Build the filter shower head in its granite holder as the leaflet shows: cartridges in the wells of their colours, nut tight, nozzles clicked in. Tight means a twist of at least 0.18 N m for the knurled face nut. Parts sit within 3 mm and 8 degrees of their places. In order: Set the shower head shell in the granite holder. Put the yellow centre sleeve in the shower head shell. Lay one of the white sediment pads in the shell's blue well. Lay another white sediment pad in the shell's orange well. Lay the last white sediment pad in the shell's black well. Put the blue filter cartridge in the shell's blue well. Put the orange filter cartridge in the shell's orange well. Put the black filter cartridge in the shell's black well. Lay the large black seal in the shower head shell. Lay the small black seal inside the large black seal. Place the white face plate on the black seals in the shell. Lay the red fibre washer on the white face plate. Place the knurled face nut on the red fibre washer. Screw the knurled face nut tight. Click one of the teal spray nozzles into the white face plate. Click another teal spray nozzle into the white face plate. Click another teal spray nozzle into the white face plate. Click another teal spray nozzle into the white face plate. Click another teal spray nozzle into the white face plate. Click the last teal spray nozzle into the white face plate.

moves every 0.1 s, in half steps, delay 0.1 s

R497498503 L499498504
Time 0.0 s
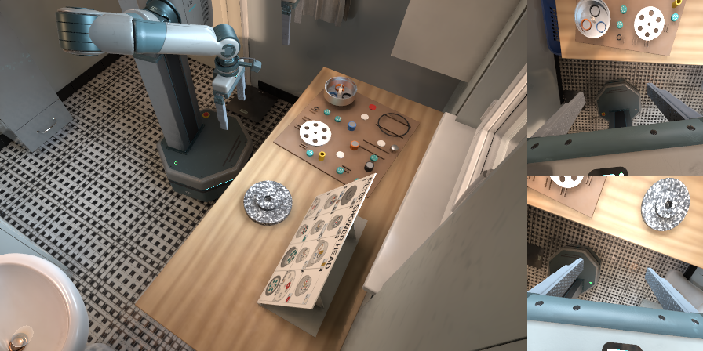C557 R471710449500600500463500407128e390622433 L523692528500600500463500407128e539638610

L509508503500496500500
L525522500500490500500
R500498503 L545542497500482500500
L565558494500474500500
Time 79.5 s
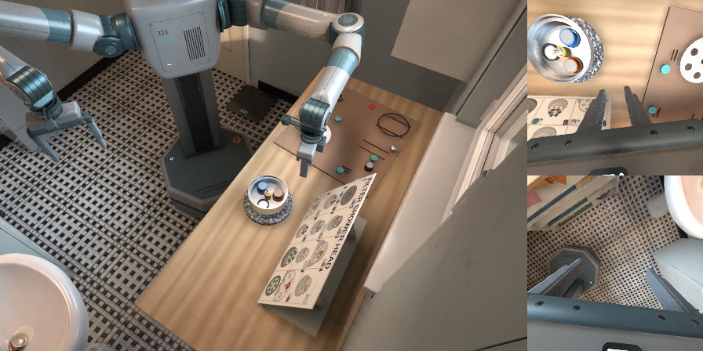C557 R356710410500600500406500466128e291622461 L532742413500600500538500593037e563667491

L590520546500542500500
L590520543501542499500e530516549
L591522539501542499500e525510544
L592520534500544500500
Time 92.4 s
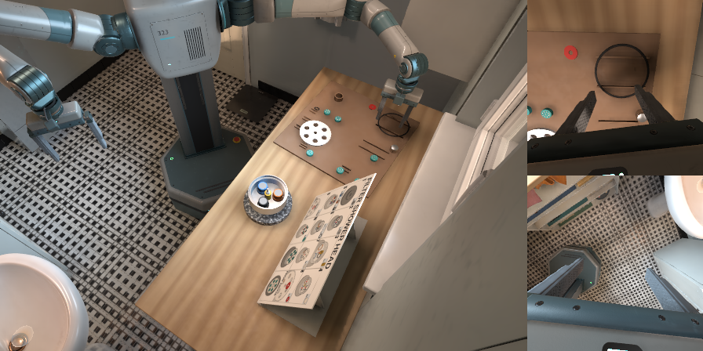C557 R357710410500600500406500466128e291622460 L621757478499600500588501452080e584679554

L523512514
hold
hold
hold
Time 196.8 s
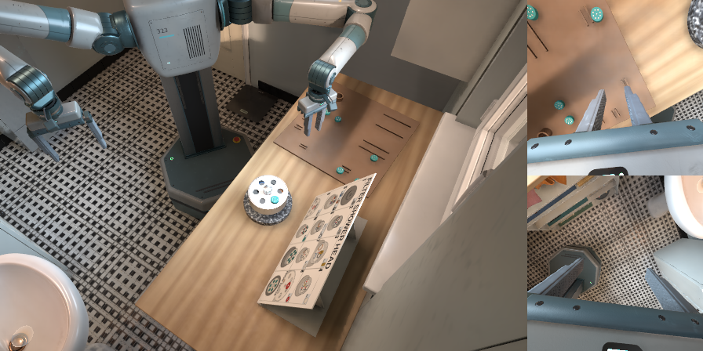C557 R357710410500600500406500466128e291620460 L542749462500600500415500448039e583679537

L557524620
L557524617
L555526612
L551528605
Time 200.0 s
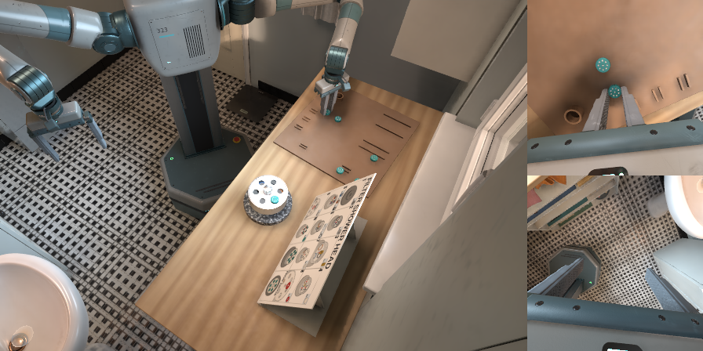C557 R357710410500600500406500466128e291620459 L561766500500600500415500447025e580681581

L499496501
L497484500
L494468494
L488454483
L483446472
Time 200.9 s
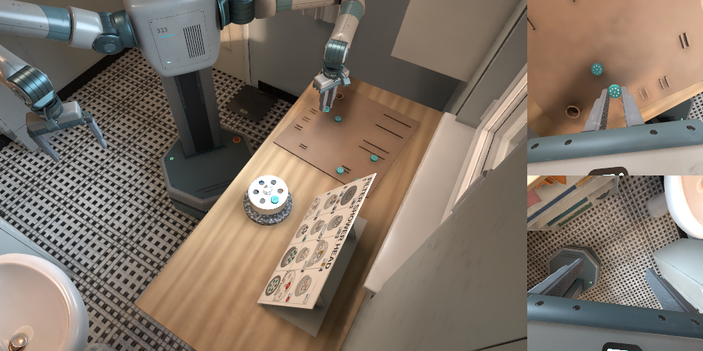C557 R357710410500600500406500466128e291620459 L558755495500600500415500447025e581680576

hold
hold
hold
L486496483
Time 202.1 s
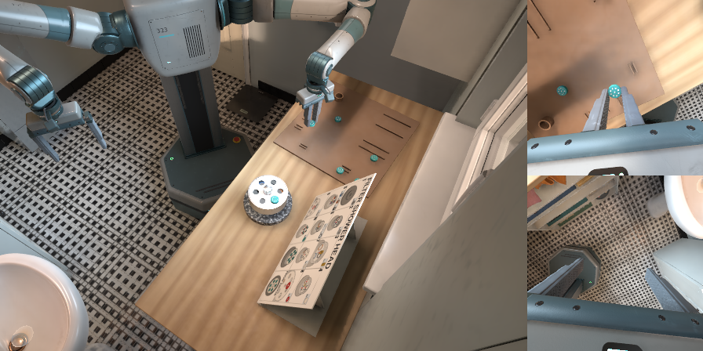C557 R357710410500600500406500466128e291620459 L539749469500600501415501447025e583680544

L424480401
L425480399
L425480399
L425480399
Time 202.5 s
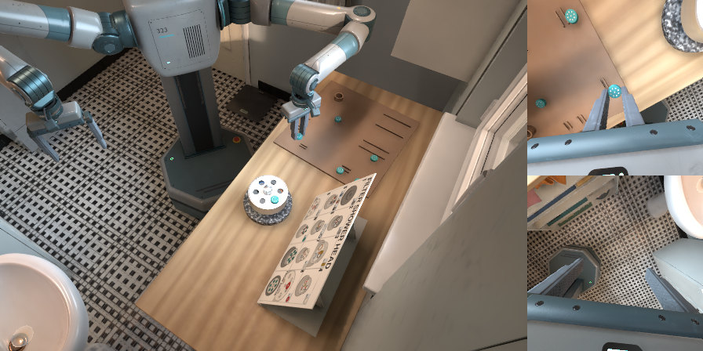C557 R357710410500600500406500466128e291620460 L526746450500600501415501447025e579679520

L424480401
L425480402e441490389
Re504500496 L425480402e434486393
L427482400e428488396
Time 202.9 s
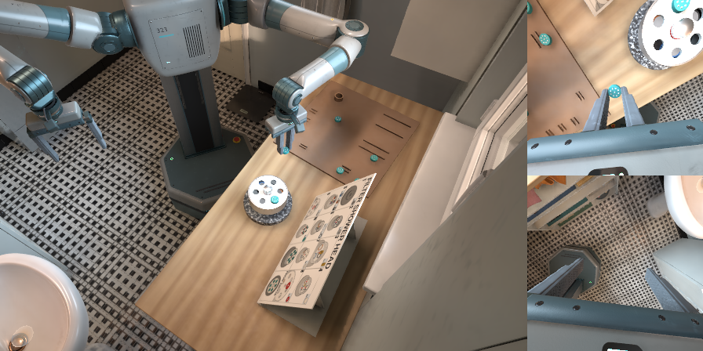C557 R357710410500600500406500466128e291620460 L512742432500600501415501447025e569678499

L427486400e424492403
L430486403
L432494412
L445502430
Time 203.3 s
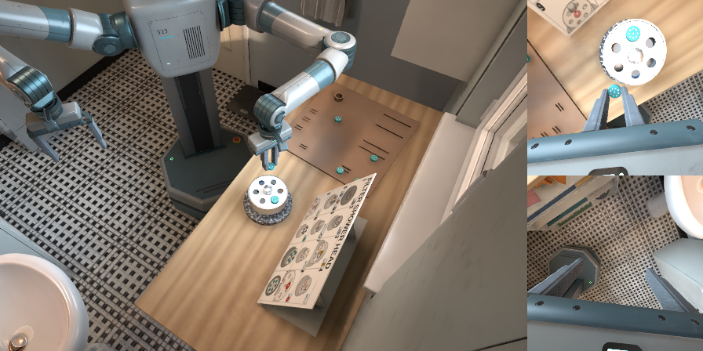C557 R356711410500600500406500466128e291621460 L499740414500600501415501447025e556675481

L461514448
L481518473
L493514490
L500506500
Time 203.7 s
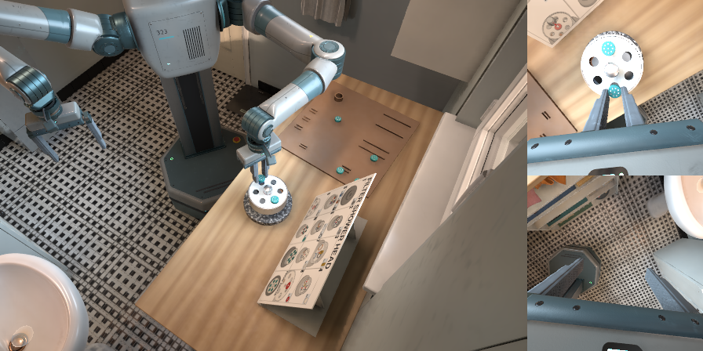C557 R356710410500600500406500466128e291621460 L493743405500600501415501447025e546676471

hold
hold
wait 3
L504498504
hold
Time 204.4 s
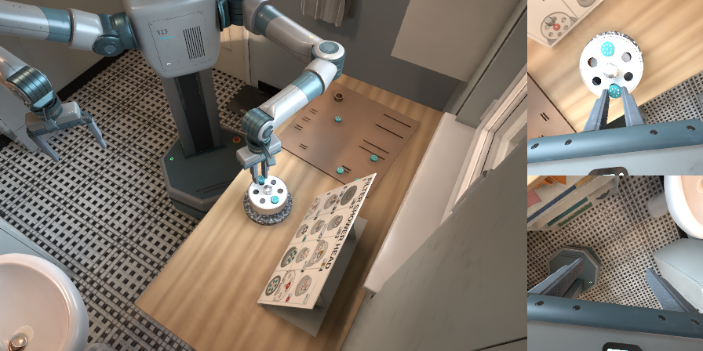C557 R356710410500600500406500466128e291621460 L493743405500600500415500447025e546677471

hold
hold
L500506503
L500514503
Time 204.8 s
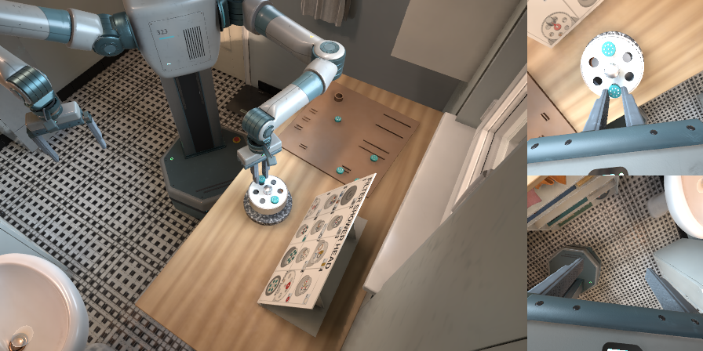C557 R356710410500600500406500466128e291621460 L493743405500600500415500447025e546677472

L500518503
L500516503499500501500
L501514504
L501514504
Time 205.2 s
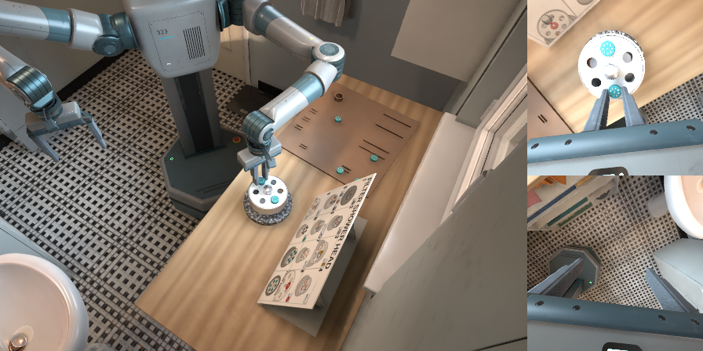C557 R356710410500600500406500466128e291621460 L493746405500600500415500447025e546679472

L501516504
L501516501
hold
hold
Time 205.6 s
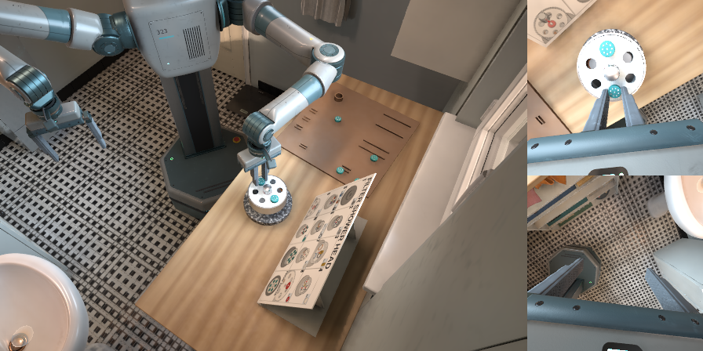C557 R356710410500600500406500466128e291621460 L492748405500600500415499447025e547680472

L504500501
L504494501
L503492503
hold
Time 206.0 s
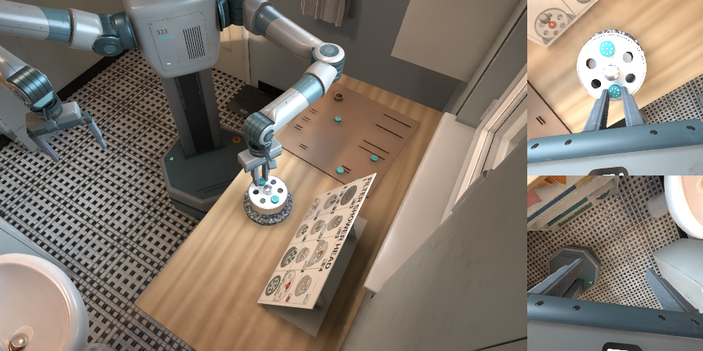C557 R356711410500600500406500466128e291621460 L493748405500600500415500447025e547680472

hold
hold
hold
L500496503500500500515
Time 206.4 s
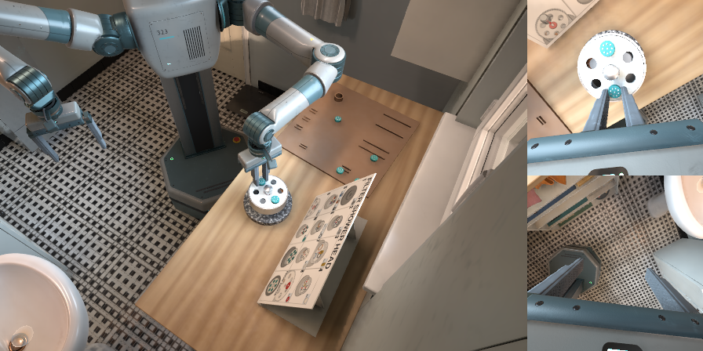C557 R356710410500600500406500466128e291621460 L493747405500600500415500447025e547679472

L500496503500500500507
L500494503
L501478504
L507458504
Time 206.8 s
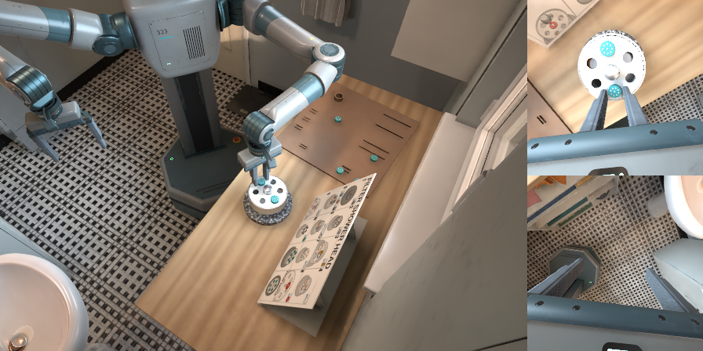C557 R356710410500600500406500466128e291621460 L493747405500600500415500447032e547679472

L531446511500498500500
L561450520500496500500
L592474531501492499500
L609502537503488500500
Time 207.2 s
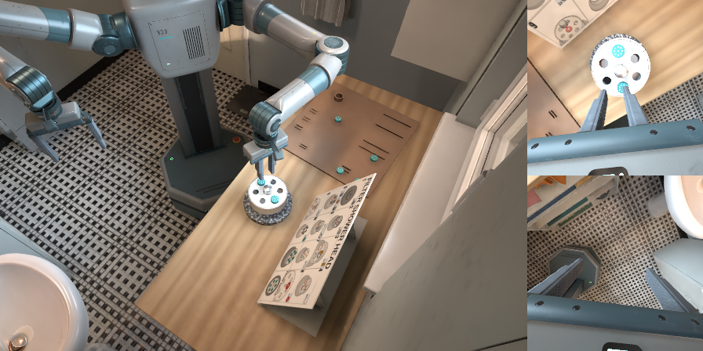C557 R356711410500600500406500466128e291621460 L499738407500600500416500446032e550675475

L615522537501482499500
L615532537503480497507
L614534538503476497500
L614534538503474497500
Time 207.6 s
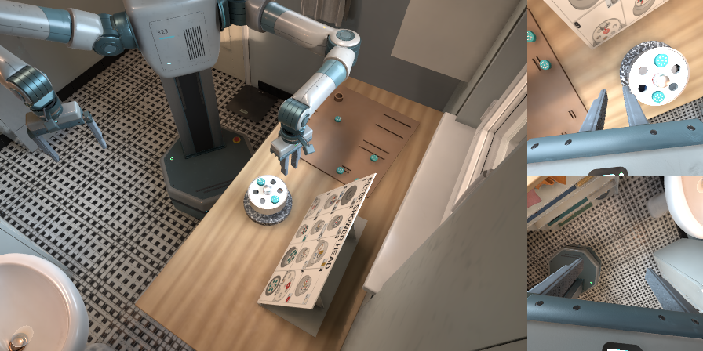C557 R357710410500600500406500466128e291621460 L520742413501600501422501437039e560677486

L615534537501472496500e540512559
L615536537501474496500e536510555
L614536538501474496500
L612538540501478496500
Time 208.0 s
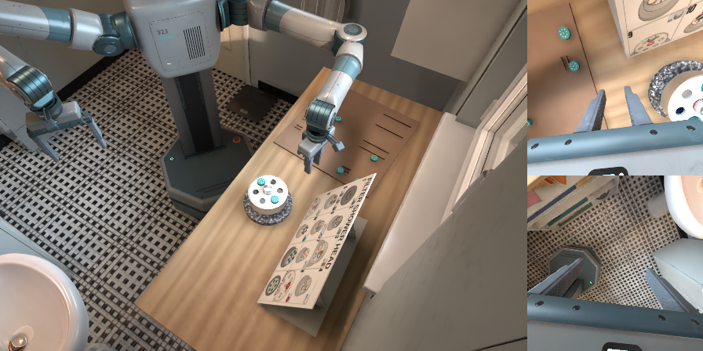C557 R357710410500600500406500466128e291621460 L540749420502600503434504425039e568679497

L608538535501480496500
L599538533501484496500
L580536527500488497500
L557534522500492497500
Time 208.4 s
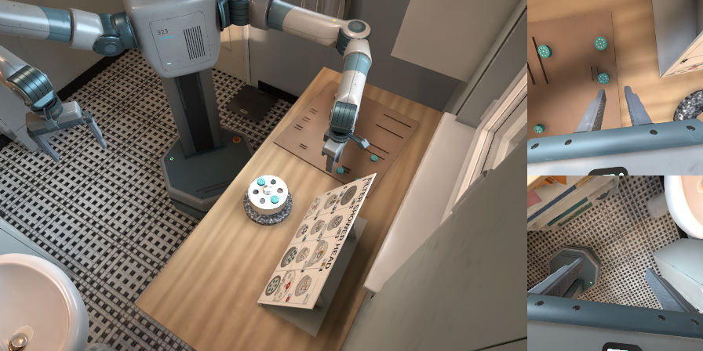C557 R357710410500600500406500466128e291621460 L559756426504600504443505418039e573682506

L533520512
hold
L503500503
hold
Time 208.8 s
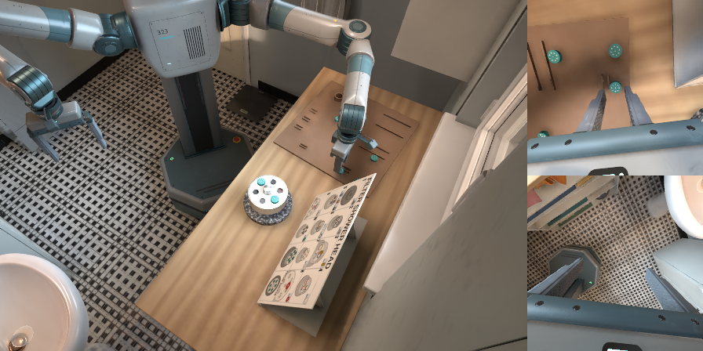C557 R357710410500600500406500466128e291621460 L565760428504600504445506416039e574684509

hold
hold
hold
L497498500
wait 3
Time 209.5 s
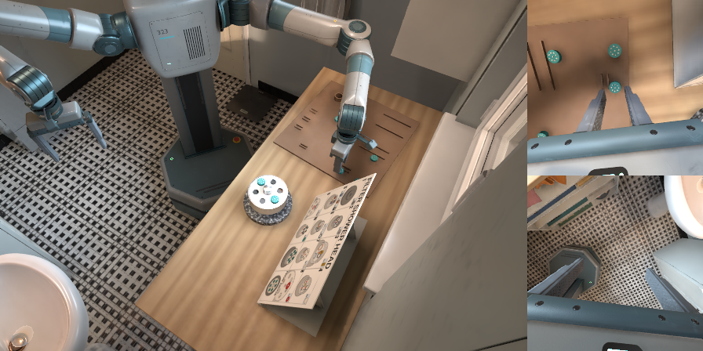C557 R357710410500600500406500466128e291621460 L564760427505600504445506416039e574684509

hold
L508504497496500507500
L515508493493498510500
L517518494492498509500
L508524497
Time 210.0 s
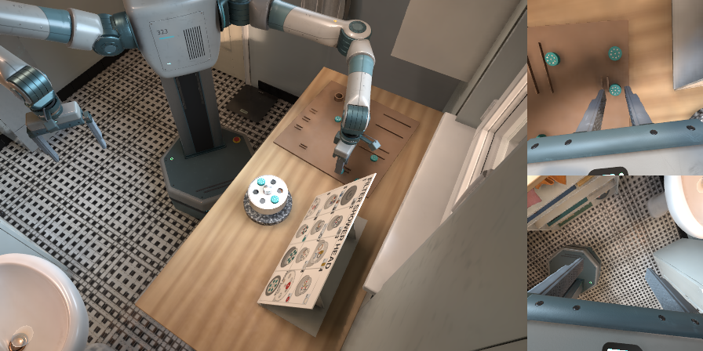C557 R357710410500600500406500466128e291621460 L566761427501600502446502416039e574685510

L501524501
L499520501
L499512501500500500500
L499506501
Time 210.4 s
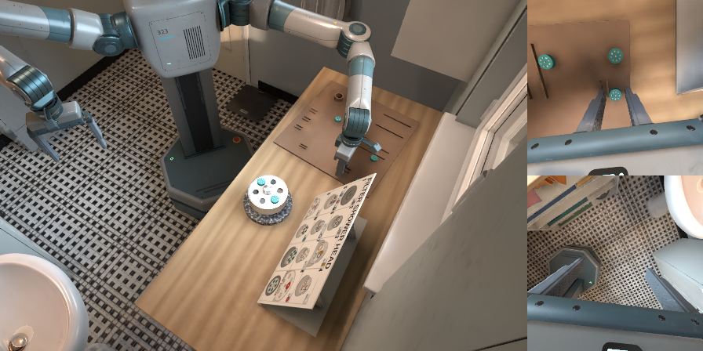C557 R357710410500600500406500466128e291621460 L567765426500600500446500416039e575688511

hold
hold
L499498501500500500475
hold
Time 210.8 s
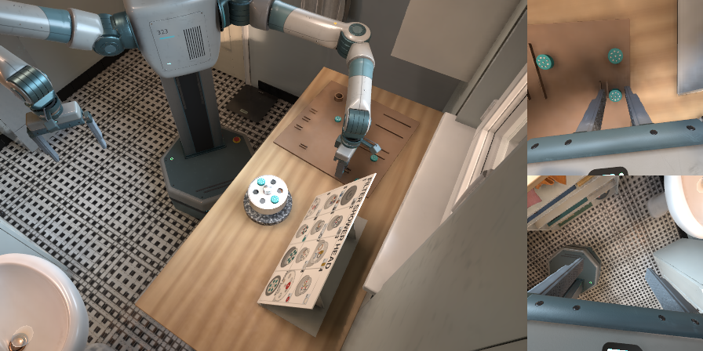C557 R357710410500600500406500466128e291621460 L567766426500600500446500416037e575688510

hold
hold
L499490501
L494476500
L486460495
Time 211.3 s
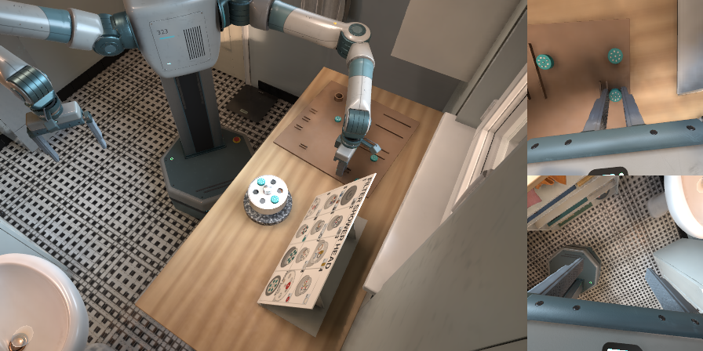C557 R357710410500600500406500466128e291621460 L566766426500600501446500416025e575688510

L474448489
L467446488
L467450488
L474462492
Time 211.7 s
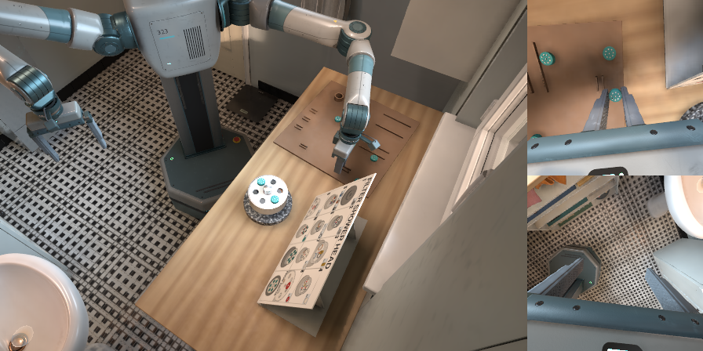C557 R357710410500600500406500466128e291621460 L563758424500600500446500416025e574685509

hold
hold
hold
hold
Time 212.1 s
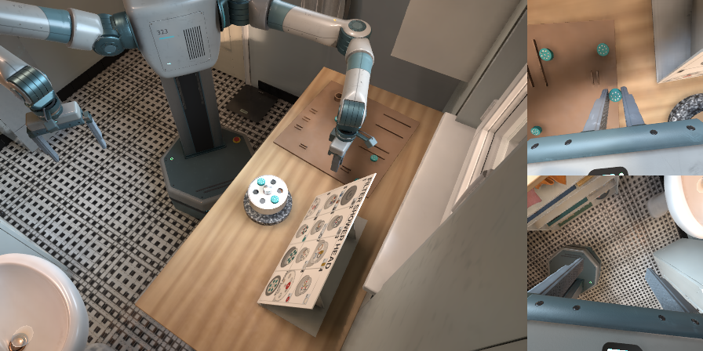C557 R357710410500600500406500466128e291621460 L560753423500600501446500416025e573683507

L483492492500494500500
L463484481500488500500
L439476468500480500500e478484456
L422470460500474500500
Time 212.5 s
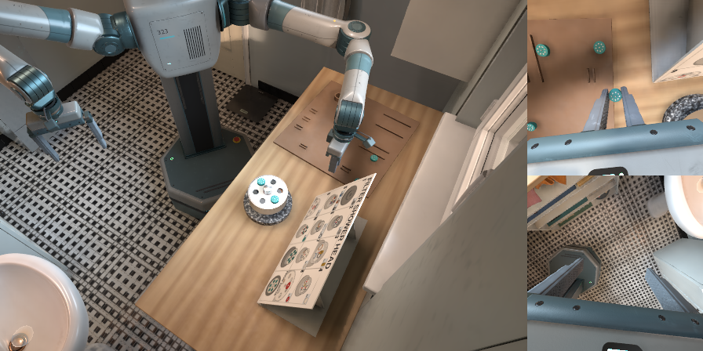C557 R357710410500600500406500466128e291621460 L556752421499600501450500414025e573683505

L409466453500470500500
L403464450500466500500
L400464450500466500500
L399464449499466499500
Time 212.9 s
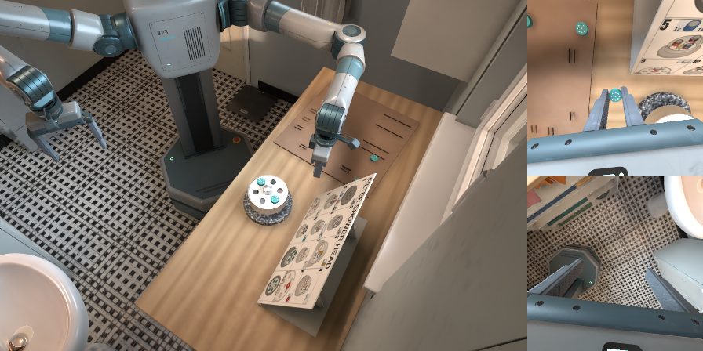C557 R357710410500600500406500466128e291621460 L540746412500600501467501406025e567679495

L399464449497466500500
L399466449499466501500
L405474452499466501500
L410484454500468500500
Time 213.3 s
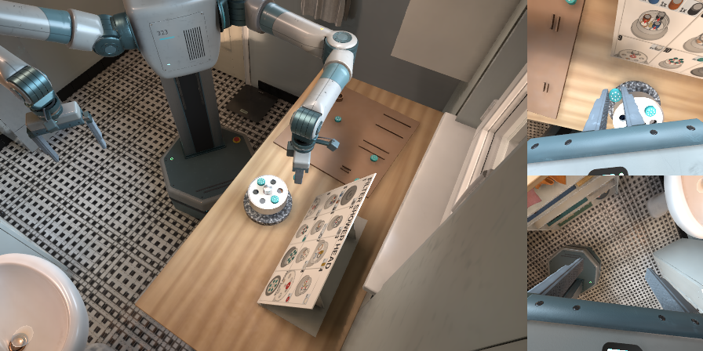C557 R356710410500600500406500466128e291621460 L522740402500600500488500401025e557676482

L432504464500474500500
L453518477500482500500
L479522490497488500500
L493516499
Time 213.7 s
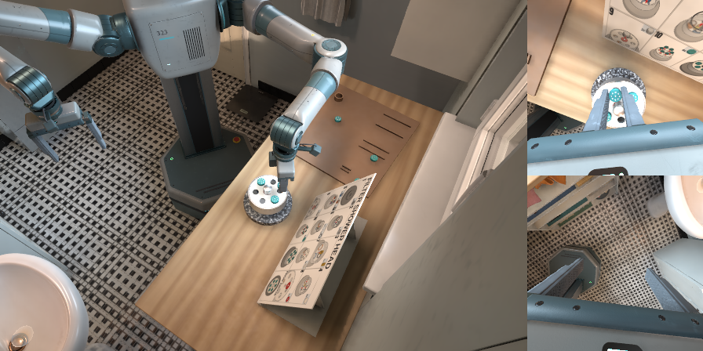C557 R356711410500600500406500466128e291621460 L510741396500600501503501400025e548676473

hold
hold
hold
hold
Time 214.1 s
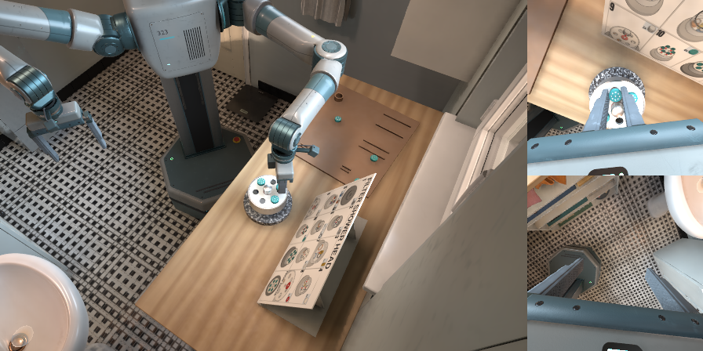C557 R357710410500600500406500466128e291621461 L510743396500600500505500400025e548677473

L500506503503502500500
L501514504
L501518504
L500516503
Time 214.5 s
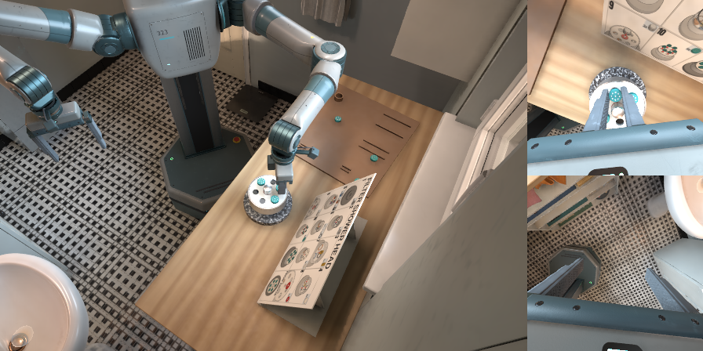C557 R356710410500600500406500466128e291621461 L510745396500600501504501400025e547678472

L500514503
L500514503
L500514503
L500516503
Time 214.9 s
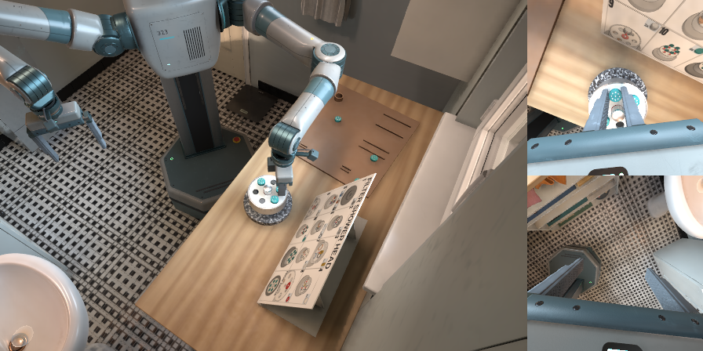C557 R356710410500600500406500466128e291621460 L510747396500600501504501400025e547679472

hold
hold
L499500504
L499494504
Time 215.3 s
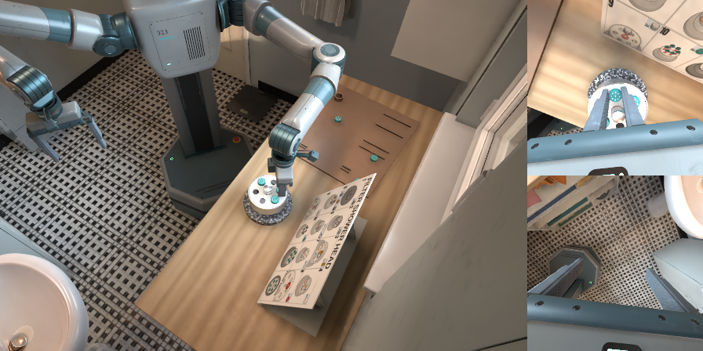C557 R356710410500600500406500466128e291621460 L510748396500600501504501400025e547680472

L500492503
hold
hold
hold
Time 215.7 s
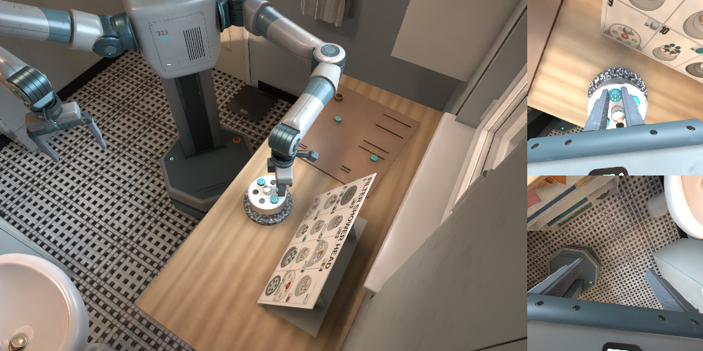C557 R356711410500600500406500466128e291621461 L510747396500600501504501400025e547680472

hold
L501496504500500500515
L501496504500500500507
hold
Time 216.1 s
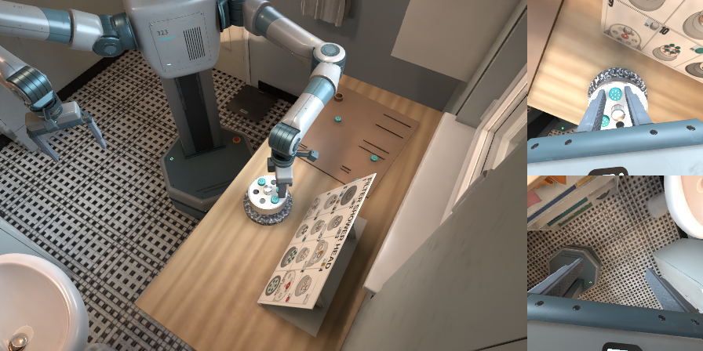C557 R356710410500600500406500466128e291621461 L510747396500600501504501400040e547680472

hold
L501496501
L504478507
L510458518
L530456549
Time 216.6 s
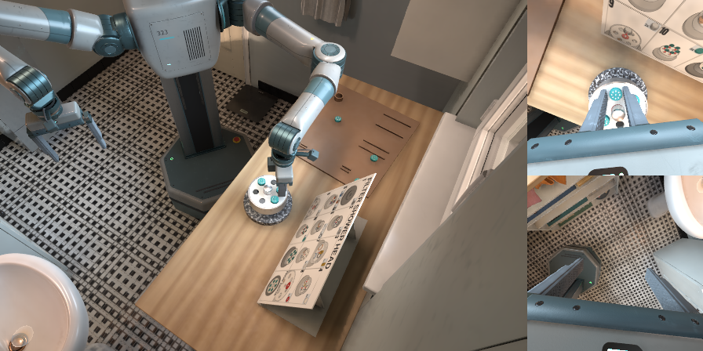C557 R356711410500600500406500466128e291621460 L510746396500600501504501400032e547679472

L552468579
L566490601e579492585
L572506609
L572516615
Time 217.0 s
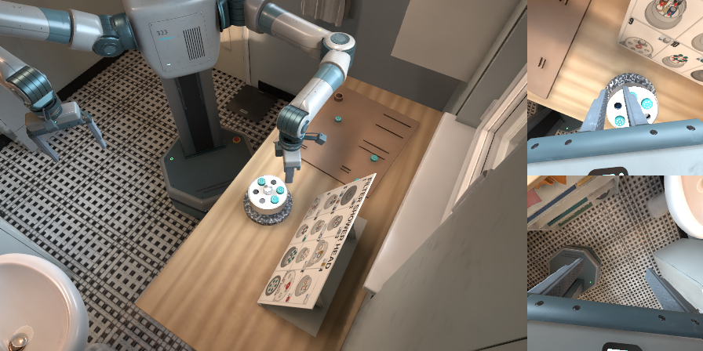C557 R356710410500600500406500466128e291621460 L517740407500600500504500400032e557676483

L572522615501500501507
L572522615
L572524615
L574524614
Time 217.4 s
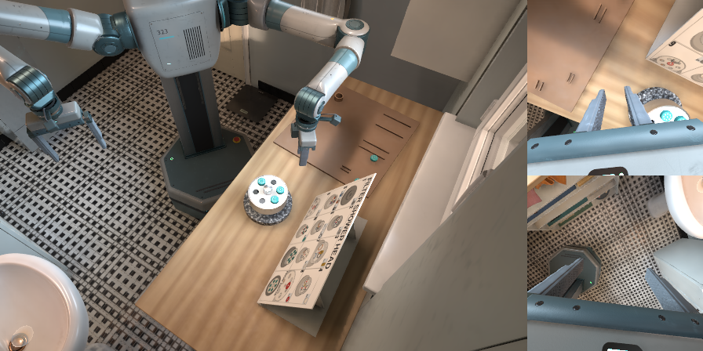C557 R357710410500600500406500466128e291621460 L530744427500600500504500400039e571678502

L574522614
L572522612
L571522614
L571522614500500500500e526504626
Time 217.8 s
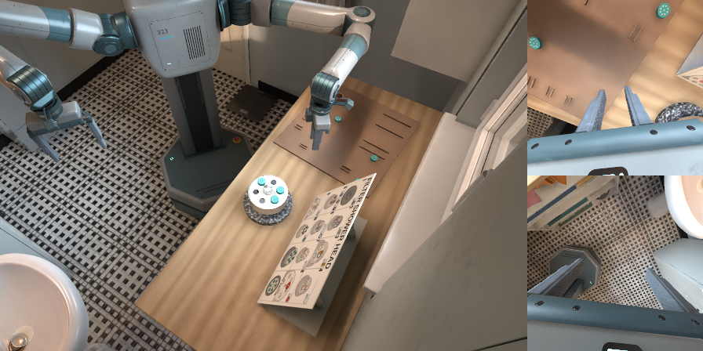C557 R357710410500600500406500466128e291621460 L543748447500600500504500400039e580680524

L571522614e519500627
L572522612
L571522611
L568524608
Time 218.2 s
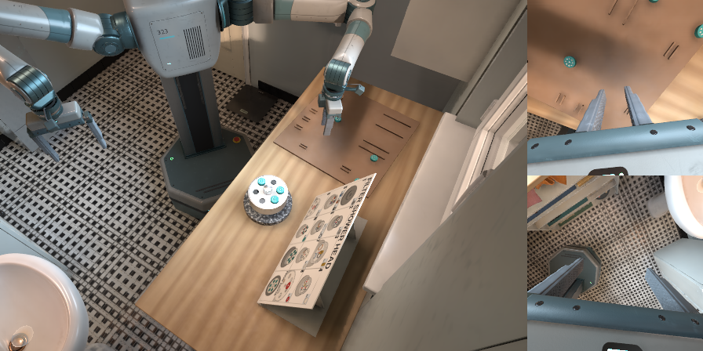C557 R357710410500600500406500466128e291621460 L556752467500600500504500400039e584681548

L563528601
L552530584
L538528562
L520520537
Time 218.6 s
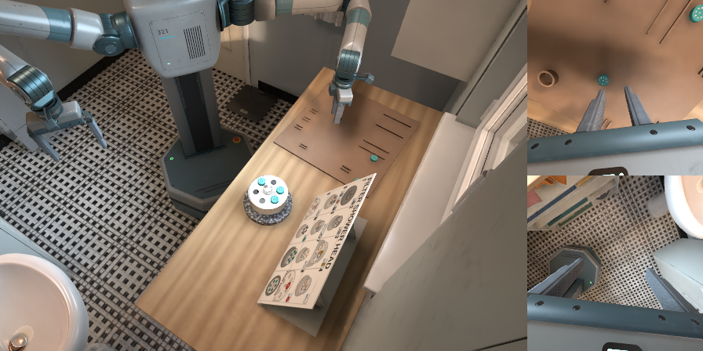C557 R357710410500600500406500466128e291621460 L568757485499600500504500400039e583682569

hold
hold
hold
hold
